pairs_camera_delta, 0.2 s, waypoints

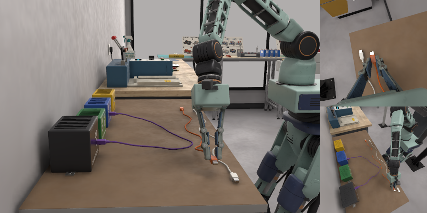R 140 122 899, 2 98 -21, -100 1 -5, 16. Base. Camera 1244, 0 -97 -23

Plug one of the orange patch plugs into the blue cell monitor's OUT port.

position x=-1 y=-18 z=-5 rotation rx=+0.1 ry=+0.0 rz=-0.2 grip=-16 | base forward=+0 left=+0 turn_left=+0.0
